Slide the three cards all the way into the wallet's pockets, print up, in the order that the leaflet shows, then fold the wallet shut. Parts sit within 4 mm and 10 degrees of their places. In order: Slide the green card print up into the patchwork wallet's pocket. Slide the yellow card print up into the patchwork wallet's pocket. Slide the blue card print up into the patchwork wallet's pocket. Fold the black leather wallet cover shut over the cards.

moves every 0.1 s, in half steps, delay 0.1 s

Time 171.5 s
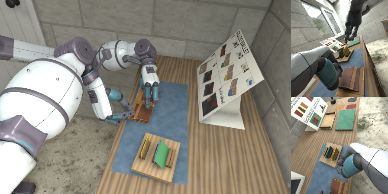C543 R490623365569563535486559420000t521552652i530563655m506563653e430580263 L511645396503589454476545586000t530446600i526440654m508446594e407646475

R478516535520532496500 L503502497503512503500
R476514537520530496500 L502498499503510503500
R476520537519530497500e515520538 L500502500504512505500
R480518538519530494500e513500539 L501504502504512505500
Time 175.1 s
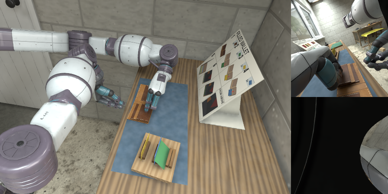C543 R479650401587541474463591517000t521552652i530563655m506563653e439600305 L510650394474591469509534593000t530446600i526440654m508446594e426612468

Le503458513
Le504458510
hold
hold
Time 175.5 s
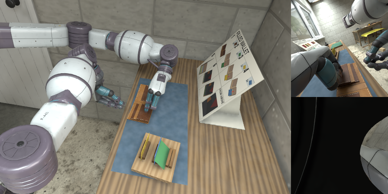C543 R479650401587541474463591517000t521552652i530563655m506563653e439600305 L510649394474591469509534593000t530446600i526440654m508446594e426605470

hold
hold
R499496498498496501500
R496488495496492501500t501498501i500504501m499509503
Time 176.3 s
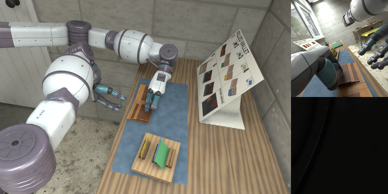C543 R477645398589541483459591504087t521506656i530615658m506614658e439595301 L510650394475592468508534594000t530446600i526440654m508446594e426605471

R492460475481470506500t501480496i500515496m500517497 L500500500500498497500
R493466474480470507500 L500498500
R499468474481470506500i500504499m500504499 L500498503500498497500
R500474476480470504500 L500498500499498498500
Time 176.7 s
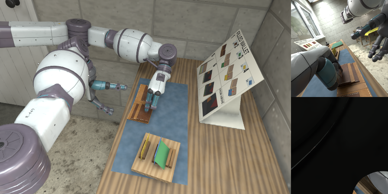C543 R476638394590544497457588482119t522487652i530630654m506630655e439588295 L510649394477592468508534594000t530446600i526440654m508446594e425604473

R505476472480472504500 L500500500499498498500
R506476471481472506500e494460468 L500500500499498498500
R511474467481470506500 L500500500500498497500
R512474465481470506500 L500500500
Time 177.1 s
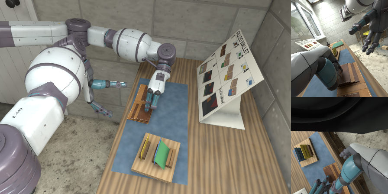C543 R477633389588547510460583462119t522487652i530629654m506630655e438580288 L511649395479592467507535594000t530446600i526440654m508446594e424604474

R512478463481470506500 L500502500502498499500
R515480463481470506500
R518480460481470506500 L500500500500498497500
R520480459481470506500 L497500500
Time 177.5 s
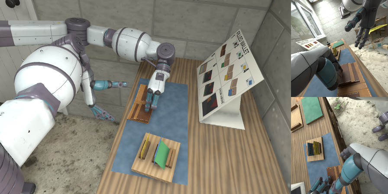C543 R480629381582553522467575443119t522487652i530629654m506630655e436574280 L511650394480593468506534594000t530446600i526440654m508446594e424604475

R521482457480472504500 L498498501499498498500
R523482459480470504500 L498498501499498498500
R524484460481470506500 L500500500500498497500
R526484456481470506500 L500500500500498497500
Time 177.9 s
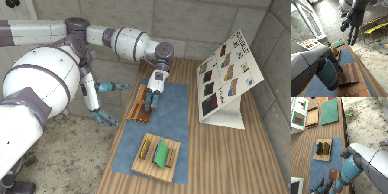C543 R484625373574560531478565427119t522487652i530629654m506630655e432570271 L510649395482593467506534594000t530446600i526440654m508446594e423604477

R527486455481470506500
R527488455481470506500 L498500501499498498500
R526490456483472505500e480476462
R525494459481470503500 L500500503500496497500
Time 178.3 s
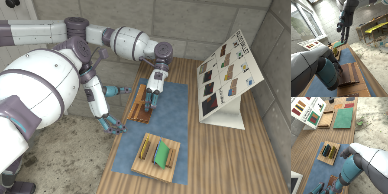C543 R489623364564567537493554416119t522487652i530629654m506630655e428565262 L510649395484593467505534594000t530446600i526440654m508446594e422604478

R527494458480470504500
R530498455481470506500
R536498453481470506500 L500500500499498498500
R542500447481470506500 L500500500500498497500
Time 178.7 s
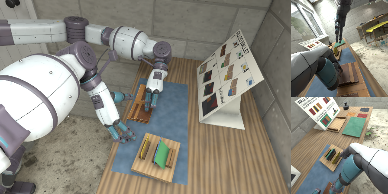C543 R495623355552575541510542410119t522487652i530628654m506630655e424563255 L510649395486593467504534594000t530446600i526440654m508446594e421604479

R548498445483470505500 L500498503500498497500
R550500445483470505500
R555502444481470503500 L500500500499498498500
R557502444480470504500 L499500498
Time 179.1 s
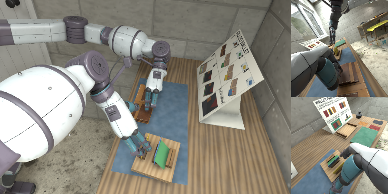C543 R504623344540582540529530409119t522487652i530628654m506630655e420562248 L510649395488593466503534594000t530446600i526440654m508446594e420604480

R559502443480470504500e486490481 L500500500500498497500
R557502444483472505500 L500498500
R556502446483472505500 L498500501500498497500
R557502447481470503500
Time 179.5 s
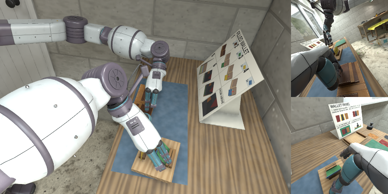C543 R515624332528589536547520414119t522487652i530628654m506630655e418561245 L510649395490594466503534594000t530446600i526440654m508446594e419604482

R556502451481470503500 L500500500500498500500
R551504455481470503500 L500500500499498498500
R546506462481470503500 L500500500500498497500
R545508469481470503500 L500500500500498497500
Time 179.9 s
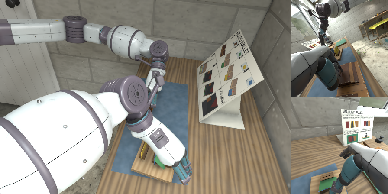C543 R526626322517594529564511424119t522487652i530628654m506630655e418562245 L510649395491594466502534594000t530446600i526440654m508446594e419604483

R538508477481470503500 L500498500500498497500
R531508481480470504500
R525510489481470503500 L500500500499498498500
R519512494483472505500e508494515 L500498500499498498500
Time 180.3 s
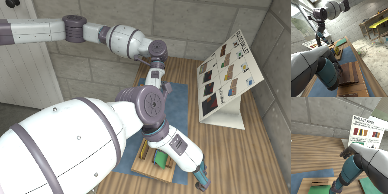C543 R532627318509598518579504439119t522487652i530628654m506630655e419562247 L510649395493594466501534594000t530446600i526440654m508446594e418604484

R513520499483472505500 L500500500500498497500
R510524502481470506500 L498500501
R505536503480470504500 L498500501502498499500
R503544503483472505500
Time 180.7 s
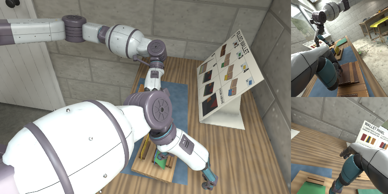C543 R534633317502600506590501457119t522487652i530628654m506630655e421562250 L510649395495594466500534594000t530446600i526440654m508446594e417604485

R500554503489478502500 L500500500499498498500
R500560503493488501500 L500500500499498498500
R500554500 L498500501
R501536502
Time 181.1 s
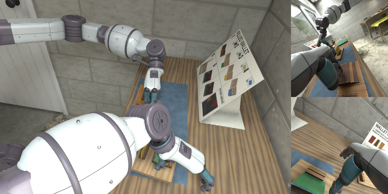C543 R534644317500600500594500467119t522487652i530628654m506630655e423567251 L510649395496594466499534594000t530446600i526440654m508446594e417604486

R500518500500500500500
L499498498
hold
hold
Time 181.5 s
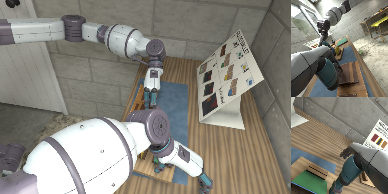C543 R534646317500600500594500467119t522487652i530628654m506630655e423568251 L510648395496594466499534594000t530446600i526440654m508446594e416604486

R503500503
R504500505
R505502509
R505502512
R505502514
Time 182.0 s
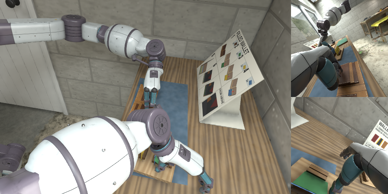C543 R535646319500600500594500467119t522487652i530628654m506630655e424568253 L510648395496594466499534594000t530446600i526440654m508446594e416604486

R505500517
R505500517
R507500517
R507500517
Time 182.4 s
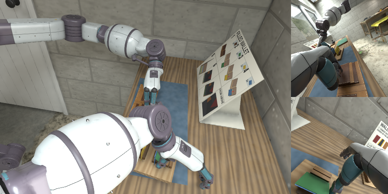C543 R536646322500600500594500467119t522487652i530628654m506630655e426569256 L510648395496594466499534594000t530446600i526440654m508446594e416604486

R506500519
R506502519
R506502519
R507500517e506496516
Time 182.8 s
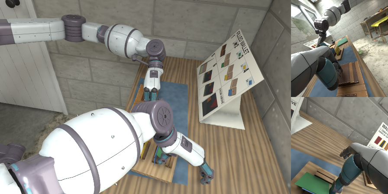C543 R537646326500600500594500467119t522487652i530628654m506630655e427569259 L510648395496594466499534594000t530446600i526440654m508446594e416604486

R506500513
R504500510
R502498509
hold
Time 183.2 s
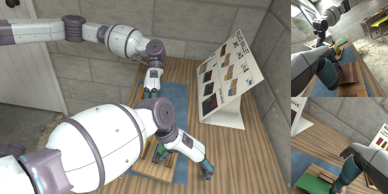C543 R538647328500600500594500467119t522486652i530628654m506630655e428569261 L510648395496594466499534594000t530446600i526440654m508446594e416605486

hold
hold
R502494499t500503501i500496501m500496500 L503500500
R500486497t500506502i500493501m500493500 L504500502
R499474496t500509501i500491500m500490500 L507500502
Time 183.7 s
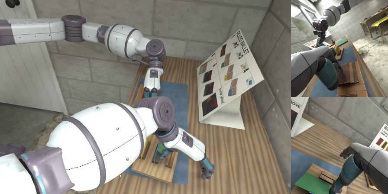C543 R538646329500600500594500467117t522488652i530624655m506628655e428568261 L510649395496594466499534594000t530446600i526440654m508446594e417605486

R496464495t499511501i500495499m500490500 L508498503
R496454501496500495500t499510500i500497498m500490500 L511498504
R494450511495500491500t500510500i500496499m500490500 L514496507
R490450522492502488500t500509500i500493500m500489500 L514496507e505490493
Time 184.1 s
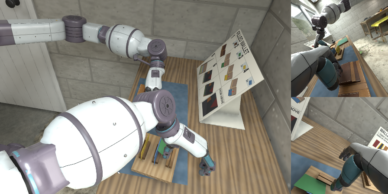C543 R538638328502600498594497467093t521502654i530615655m506615655e427564260 L512648396496594466499534594000t530446600i526440654m508446594e418605484

R488454529491502489500t500509500i500491500m500489500 L514496507
R486462536489502488500t500509500i500490500m500489500 L514498507
R488468537489502488500t500508500i500490500m500490500 L515500508
R488482537490502485500t500508500i500490500m500489500 L515498508
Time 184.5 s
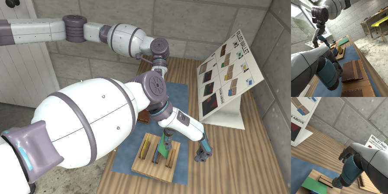C543 R536629334511599492593487466069t521513654i530604655m506601655e427558264 L515648397496594466500534594000t530446600i526440654m508446594e420604482

R488494537488502484500t500508500i500490500m500489500e506478532 L515496508502498499500
R489502539488502484500t500508500i500489500m500489500 L515496505
R490502538487502485500t500509500i500489500m500490500 L517496507
R490508538488502486500t500510500i500489500m500490500 L515498505
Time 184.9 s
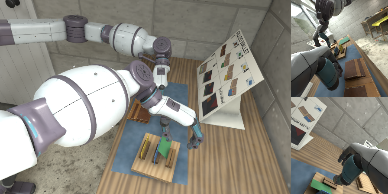C543 R534627342522596484590474466045t521523654i530590655m506587655e429555271 L518647399496594466499534594000t530446600i526440654m508446594e421603480

R490508538488502484500t500511500i500489500m500494500 L517498507500500500500
R487508540488502484500t500511499i500493499m500494499 L515498505
R488506537487502485500t500506499i500494499 L514498507
R489508536487502485500t500505500 L515496505
